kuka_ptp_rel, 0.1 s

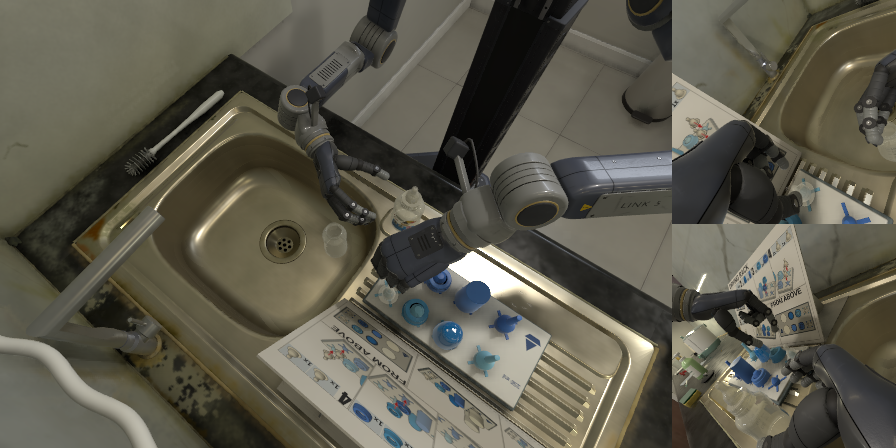R joints 27 18 -34 82 84 -70 2, 467 15 231, -36 90 -26, 93 38 0, 75, tips 15 3 125, 21 93 126, 4 92 125, -13 93 122, -28 94 107. L joints 48 84 -93 94 70 -48 21, 562 134 264, 6 -4 -100, -85 52 -7, 16, tips 15 -25 124, 15 -68 125, 6 -43 74, -10 -40 66, -21 -39 60. Torso joints 628. Base. Camera 748 197 835, -28 -30 -91, -66 75 -4

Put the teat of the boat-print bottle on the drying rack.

R: PTP_REL {A1 -0.22, A2 -0.18, A3 -0.08, A4 0.01, A5 -0.09, A6 0.31, A7 -0.07}
R: GRIP(70.7)
R: SET_thumb({thumb_x 0.0, thumb_y 2.9, thumb_z -0.1})
R: SET_index({index_x 0.0, index_y -1.7, index_z -0.1})
L: PTP_REL {A1 0.04, A2 1.40, A3 1.31, A4 1.55, A5 1.52, A6 -2.02, A7 0.33}
L: GRIP(16.2)
